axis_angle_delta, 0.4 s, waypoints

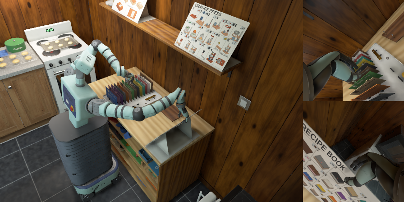R 507 -607 285, -2 30 -95, 7 -95 -30, 30, tips 13 18 104, 18 60 105, 3 61 105. L 471 -18 264, 7 18 -98, -98 -16 -9, 10, tips 13 -28 105, 18 -51 105, 3 -50 105. Base. Camera -357 -1337 1391, 48 59 -65, 79 -61 3

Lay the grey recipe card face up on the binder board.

right position: 1.1 13.7 0.6; rotation: 0.86 -0.50 0.15 22.9; gripper: 2.2; thumb: 0.0 0.4 0.0; index: 0.0 -0.5 0.0; middle: 0.0 -0.5 0.0
left position: 0.0 0.0 0.0; gripper: 1.0; thumb: 0.0 -0.1 -0.1; index: 0.0 0.0 0.0; middle: 0.0 0.0 0.0
